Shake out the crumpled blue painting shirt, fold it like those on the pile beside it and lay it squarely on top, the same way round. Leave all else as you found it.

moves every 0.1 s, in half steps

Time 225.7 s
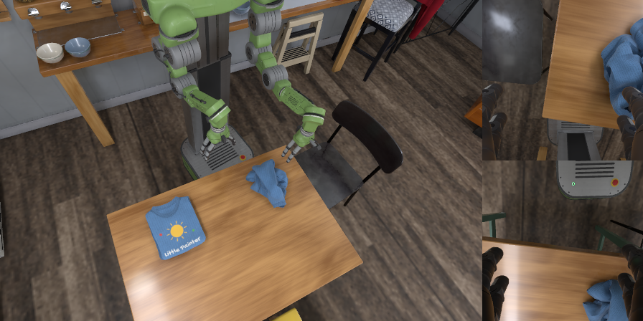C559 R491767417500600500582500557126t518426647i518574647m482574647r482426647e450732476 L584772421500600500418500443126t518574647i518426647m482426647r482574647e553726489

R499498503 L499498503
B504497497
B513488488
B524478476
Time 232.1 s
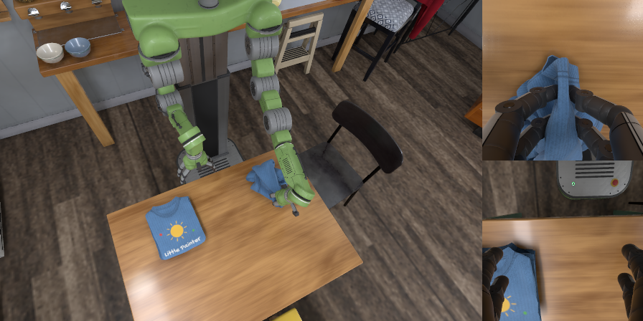C559 R470767385500600500590500543126t518426647i518574647m482574647r482426647e439732450 L560792369483592535410500457001t518509648i518492648m482491648r482509648e550718420

Lt500496499i500508499m500508499r500491498
Lt500493497i500510496m500510496r500489495
Lt500482491i500525486m500526486r500474485
Lt500472484i500537475m500538475r500461474
Lt500469481i500541470m500541470r500458469
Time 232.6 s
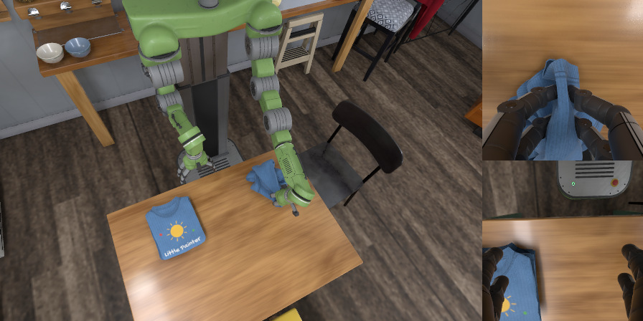C559 R470767385500600500590500543126t518426647i518574647m482574647r482426647e439732450 L560792369483592535410500457000t519508648i518492648m482492648r482508649e550718420

Lm500541471r500458470
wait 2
Li500541471
hold
L499498505
hold
L499498503
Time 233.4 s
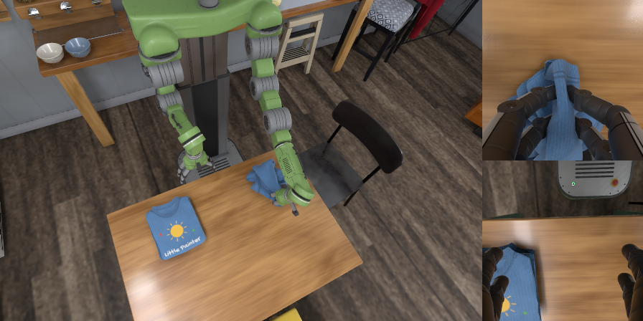C559 R470767385500600500590500543126t518426647i518574647m482574647r482426647e439732450 L560792370483592535410500457000t519508648i518492648m482492648r482508648e549719421

hold
hold
L499490505497500499500
L498478508495500499500
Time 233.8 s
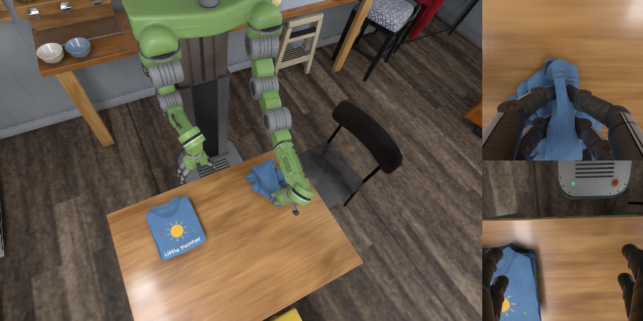C559 R470767385500600500590500543126t518426647i518574647m482574647r482426647e439732450 L560790370484593534410500457000t519508648i518492648m482492648r482508648e549719422

L496468509492500495500
L494464510491500496500
L495460512490500494500
L495458512490500494500
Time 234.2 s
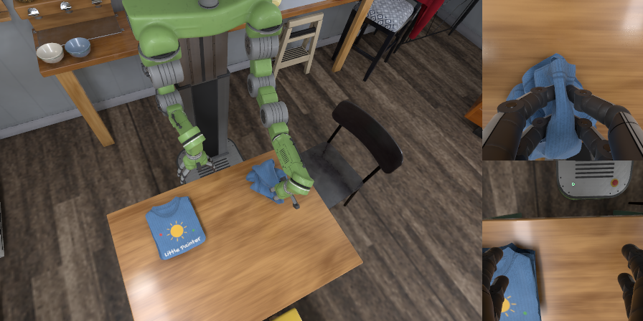C559 R470767385500600500590500543126t518426647i518574647m482574647r482426647e439732450 L559782372487596526410500457000t519508648i518492648m482492648r482508648e547719429

L494454510490500494500
L493450509487500494500
L496448509487500494500
L496450509487500494500
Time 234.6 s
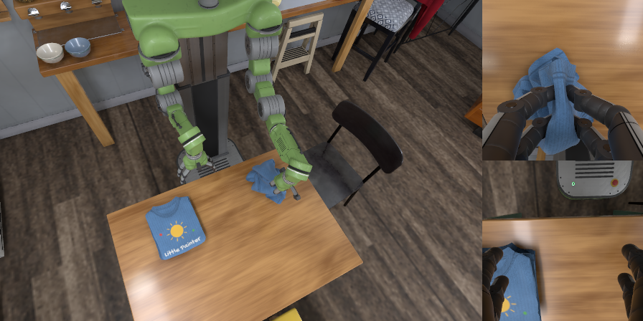C559 R470767385500600500590500543126t518426647i518574647m482574647r482426647e439732450 L558772373492598516410500457000t519508648i518492648m482492648r482508648e544718436

L497448507487500494500
L496448505487500494500
L498448504487502494500
L499448503487504494500
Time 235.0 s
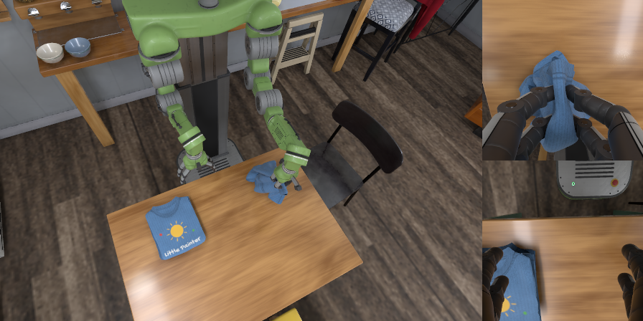C559 R470767385500600500590500543126t518426647i518574647m482574647r482426647e439732450 L558761373497600505409499458000t519508648i518492648m482492648r482508648e542716443

L499444503484504493500
L497442502483502494500
Re500498500 L497440502483502494500e495502515
L497438502484504493500
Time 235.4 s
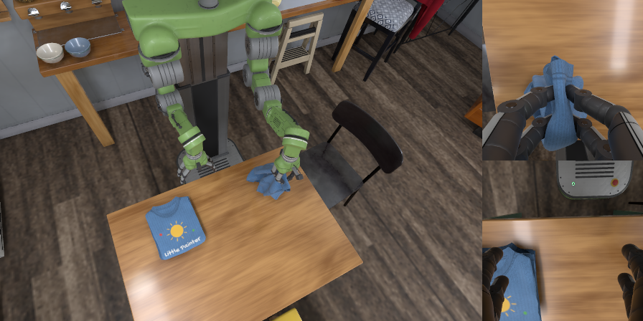C559 R470767385500600500590500543126t518426647i518574647m482574647r482426647e439732450 L557748373502600492408499460000t519508648i518492648m482492648r482508648e540715447

L496436500482504492500
L496434500482504492500
L496434500482504492500
L496434500480504493500
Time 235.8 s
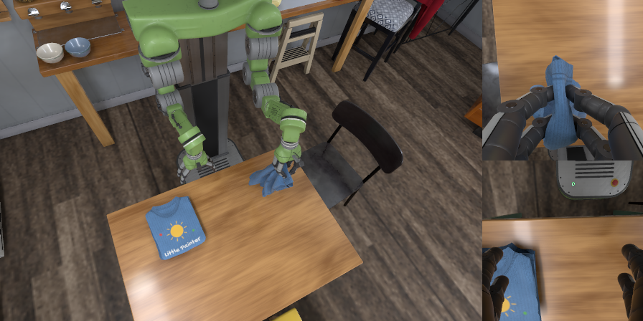C559 R470767385500600500590500543126t518426647i518574647m482574647r482426647e439732450 L557734372507597477407498463000t519508648i518492648m482492648r482508648e539714450

L496432500479504492500
L496432500479504492500
L495430499479504492500
L495430499479504492500
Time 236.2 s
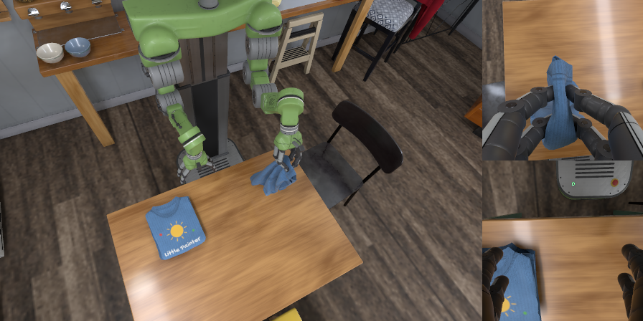C559 R470767385500600500590500543126t518426647i518574647m482574647r482426647e439732450 L556719371512591461406498466000t519508648i518492648m482492648r482508648e538715450

L496430500479504492500
L495432499480504493500
L495432499480504493500
L495432499479504492500
